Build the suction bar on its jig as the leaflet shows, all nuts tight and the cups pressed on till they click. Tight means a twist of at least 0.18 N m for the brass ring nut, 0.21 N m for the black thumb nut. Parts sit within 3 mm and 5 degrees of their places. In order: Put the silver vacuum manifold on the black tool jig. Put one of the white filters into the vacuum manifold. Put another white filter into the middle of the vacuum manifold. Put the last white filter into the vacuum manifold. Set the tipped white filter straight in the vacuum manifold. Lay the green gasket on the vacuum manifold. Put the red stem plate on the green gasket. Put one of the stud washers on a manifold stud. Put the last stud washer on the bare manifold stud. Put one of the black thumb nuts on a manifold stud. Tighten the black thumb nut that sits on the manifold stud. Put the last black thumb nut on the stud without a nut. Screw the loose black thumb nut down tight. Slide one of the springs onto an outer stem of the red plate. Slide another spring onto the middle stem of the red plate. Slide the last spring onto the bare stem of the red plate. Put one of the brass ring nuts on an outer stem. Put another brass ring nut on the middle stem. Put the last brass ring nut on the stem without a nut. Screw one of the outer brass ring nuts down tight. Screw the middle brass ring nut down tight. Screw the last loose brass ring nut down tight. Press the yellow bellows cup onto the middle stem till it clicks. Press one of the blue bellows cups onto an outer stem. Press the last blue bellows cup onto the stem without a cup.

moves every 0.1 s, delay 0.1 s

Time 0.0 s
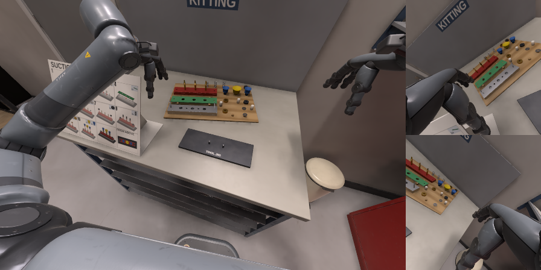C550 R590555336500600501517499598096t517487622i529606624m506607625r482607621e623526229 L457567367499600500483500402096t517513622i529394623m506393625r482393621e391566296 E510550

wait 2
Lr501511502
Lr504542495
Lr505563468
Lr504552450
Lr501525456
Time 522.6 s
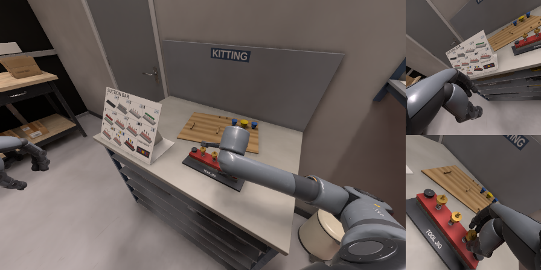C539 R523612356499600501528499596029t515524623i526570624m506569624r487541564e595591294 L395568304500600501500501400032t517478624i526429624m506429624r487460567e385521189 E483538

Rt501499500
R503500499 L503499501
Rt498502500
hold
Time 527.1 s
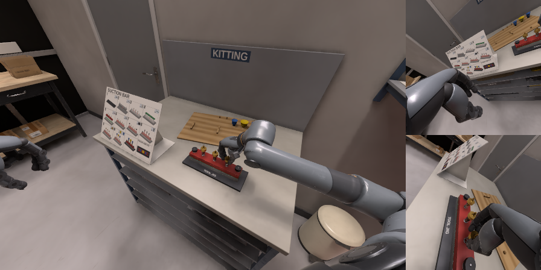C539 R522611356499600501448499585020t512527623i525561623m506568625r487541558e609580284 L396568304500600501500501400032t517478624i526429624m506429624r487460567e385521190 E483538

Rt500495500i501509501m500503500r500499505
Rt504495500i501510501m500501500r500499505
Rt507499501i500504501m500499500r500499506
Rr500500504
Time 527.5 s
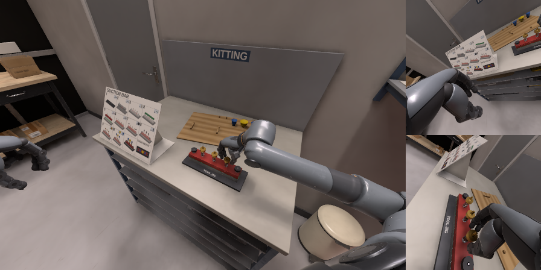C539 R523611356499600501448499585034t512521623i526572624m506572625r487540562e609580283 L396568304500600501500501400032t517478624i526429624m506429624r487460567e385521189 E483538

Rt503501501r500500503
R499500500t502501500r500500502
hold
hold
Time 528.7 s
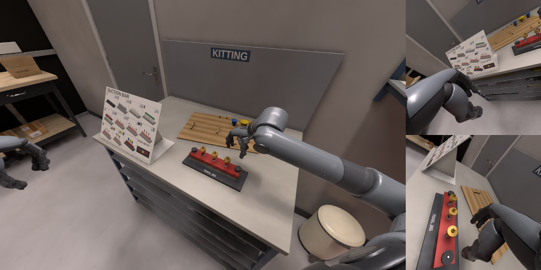C539 R534604363499600500457499591059t516509623i527585625m506585625r487540566e611576282 L396568304500600501500501400032t517478624i526429624m506429624r487460567e385521189 E483538

R544502528500514499500
R544502528500514499500
R544502527500514499500
R540502525501512500500
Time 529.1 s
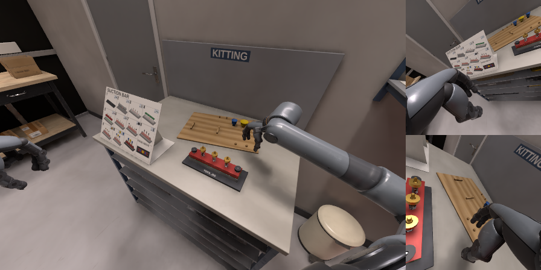C539 R554605375499600500477500597061t516508623i527586625m506586625r487540566e613575280 L396568304500600501500501400032t517478624i526429624m506429624r487460567e385521190 E483538

R531502520501509500500
R522502514500506499500
R511501507500503499500
hold
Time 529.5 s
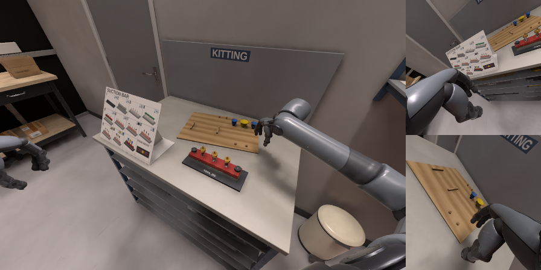C539 R568606384499600500491500600061t516508623i527586625m506586625r487540566e612574281 L395568304500600501500501400032t517478624i526429624m506429624r487460567e385521189 E483538

hold
hold
B501500502
B506500511
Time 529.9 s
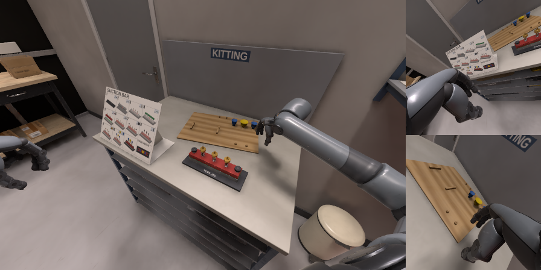C539 R568606385499600500492500600061t516508623i527586625m506586625r487540566e612574281 L395568304500600501500501400032t517478624i526429624m506429624r487460567e385521190 E483538

B515500528
R498500502 L498501501 B523501547
R496501504 B528502559
B528502559
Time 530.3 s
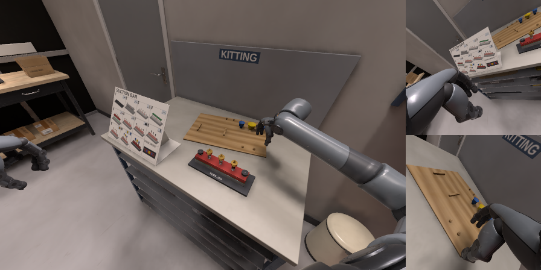C539 R568605385499600501492499600061t516508623i527586625m506586625r487540566e611575282 L395568304499600501500501400032t517478624i526429624m506429624r487460567e384521190 E483538

B523501547
B514501528
R504498496
L504497498
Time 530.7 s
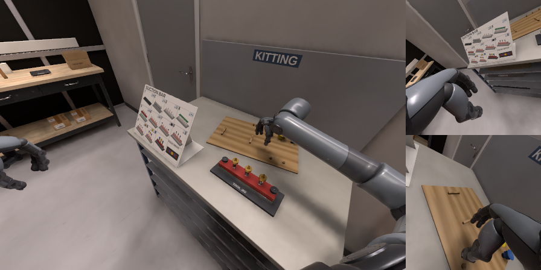C539 R568606385500600500492500600061t516508623i527586625m506586625r487540566e613574280 L395569303500600500500500400032t517478624i526429624m506429624r487460567e386521188 E483538

L503498499
hold
hold
hold
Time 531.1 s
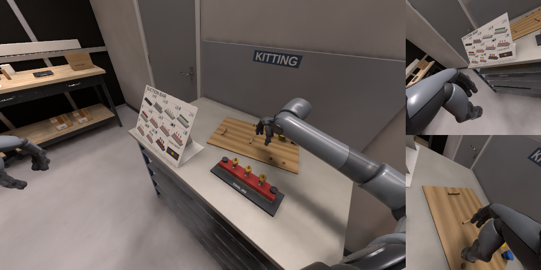C539 R568606385499600500492500600061t516508623i527586625m506586625r487540566e612574281 L396568304500600501500501400032t517478624i526429624m506429624r487460567e384521190 E483538

L500500499
hold
hold
hold
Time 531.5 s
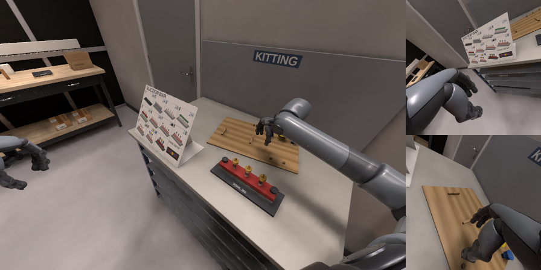C539 R568606385500600500492500600061t516508623i527586625m506586625r487540566e612574281 L396568304500600501500501400032t517478624i526429624m506429624r487460567e385521190 E483538

R508497505500503500500
R519495511501506500500
R531495519501510500500
R540497525500512500500
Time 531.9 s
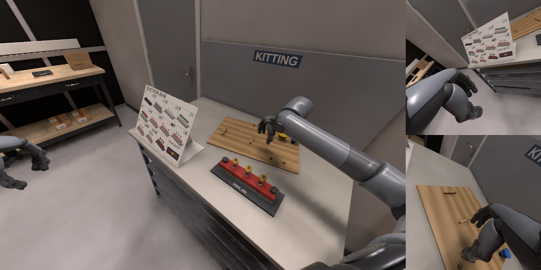C539 R572604387500600501496499600061t516508623i527586625m506586625r487540566e612574282 L396568304500600501500501400032t517478624i526429624m506429624r487460567e385521189 E483538

R544502528500513500500
R545507528500513500500
R546511528500513500500
R545515528501513499500
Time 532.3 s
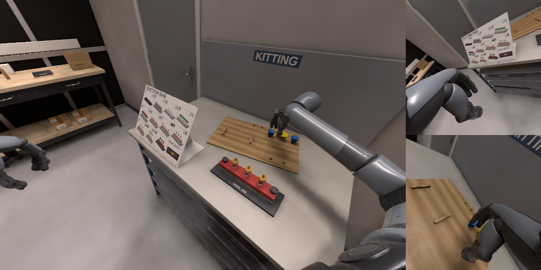C539 R591605398499600500515500599061t516508623i527586625m506586625r487540566e609574287 L396568304500600501500501400032t517478624i526429624m506429624r487460567e385521189 E483538

R542520526501513499500
R538523524501512499500
R528522518501509499500
R518518512501506499500
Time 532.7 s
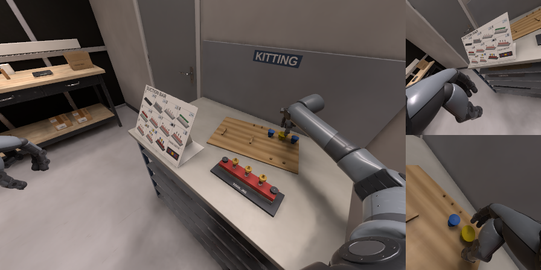C539 R609613410499600500534500594061t516508623i527586625m506586625r487540566e602575296 L396568304500600501500501400032t517478624i526429624m506429624r487460567e385521189 E483538

R509510505
R503503501500501499500
hold
R499500500
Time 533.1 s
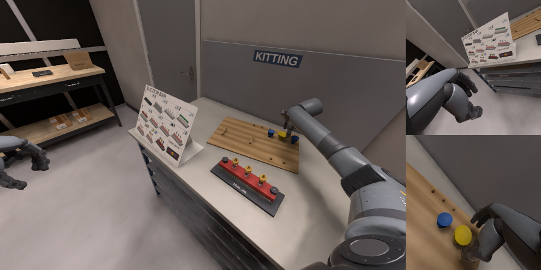C539 R614618413500600500539500592061t516508623i527586625m506586625r487540566e599577300 L396568304500600501500501400032t517478624i526429624m506429624r487460567e385521189 E483538

hold
hold
hold
hold
R493502503501500501500
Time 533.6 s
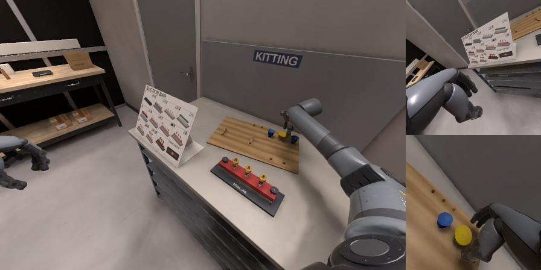C539 R614618413500600500539500592061t516508623i527586625m506586625r487540566e599577300 L396568304500600501500501400032t517478624i526429624m506429624r487460567e385521189 E483538

R488505506
R491509505
R497513502
R500516500
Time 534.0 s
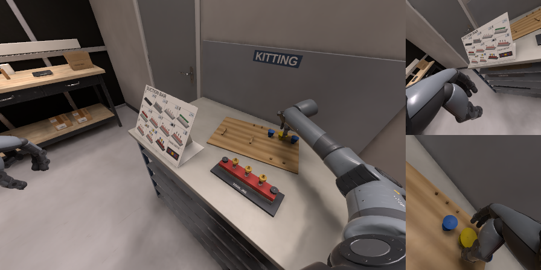C539 R611621415499600501539499592061t516508623i527586625m506586625r487540566e597578301 L396568304500600501500501400032t517478624i526429624m506429624r487460567e385521189 E483538

R501516499
R501509500
R500503500
hold
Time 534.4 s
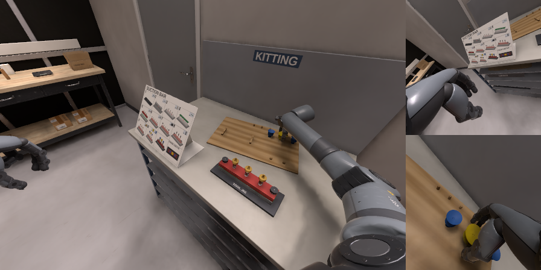C539 R611626415499600501539499592061t516508623i527586625m506586625r487540566e596580301 L396568304500600501500501400032t517478624i526429624m506429624r487460567e385521189 E483538

Rt500504500i500497500m500497500
Rt500506500i500495500m500495500
Rm500495500
Rt500505500i500495500m500495500
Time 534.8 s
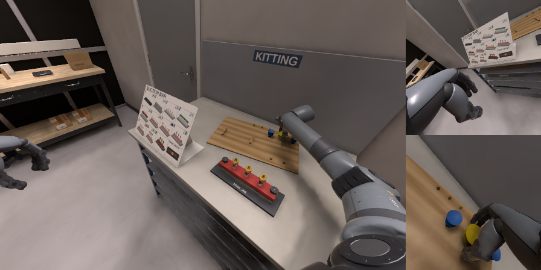C539 R611626415499600501539499592056t516511623i527583625m506583625r487540566e596580301 L396568304500600501500501400032t517478624i526429624m506429624r487460567e385521190 E483538

Rt500504500i500495500m500495500
Rt500504500i500495500m500495500
Rt500504500i500495500m500495500
Rt500504500i500495500m500495500
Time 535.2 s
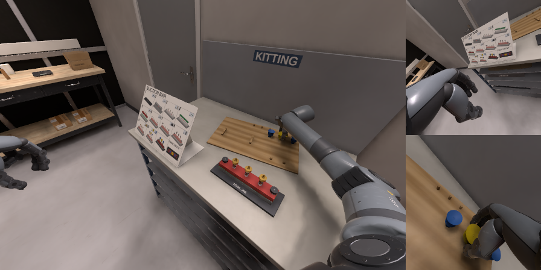C539 R611626415499600501539499592044t516516623i526577625m506577625r487540566e596580301 L396568304500600501500501400032t517478624i526429624m506429624r487460567e385521189 E483538

Ri500495500m500495500
Rt500503500i499495500m500495500
Rt500499500i499495500m500500499
Ri500497500m500501500
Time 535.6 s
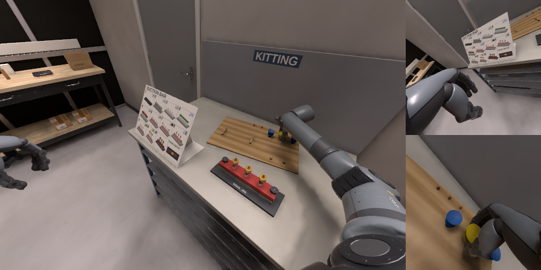C539 R611626415499600501539499592037t517518623i526572625m506572625r487540566e596580301 L396568304500600501500501400032t517478624i526429624m506429624r487460567e385521189 E483538

Rt501516497i499493498m500493497r500500499
Rt503531492i499487496m500485495r500500497
Rt503528493m500487496
Rm500487496r500500497
